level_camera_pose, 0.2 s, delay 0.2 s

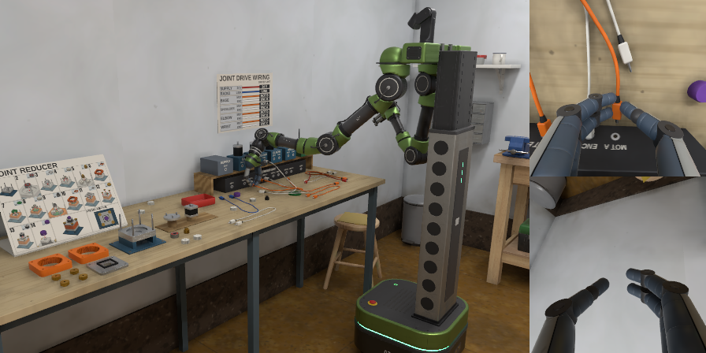R 696 350 2873, -27 59 76, -85 23 -48, 23, tips 0 -20 145, 12 20 146, -12 20 146. L -58 587 2279, 0 100 1, -71 0 -70, 6, tips 0 11 144, 12 -11 146, -12 -13 147. Base. Camera 1443, 0 24 97, 100 0 0
R674588968473559576415523452023t500500500i500500500m500500500 L485647820500600501429500430006t500500500i500500500m500500500 B500500500

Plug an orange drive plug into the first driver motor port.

L483647823498600502427500431000t500489495i500510496m500511496
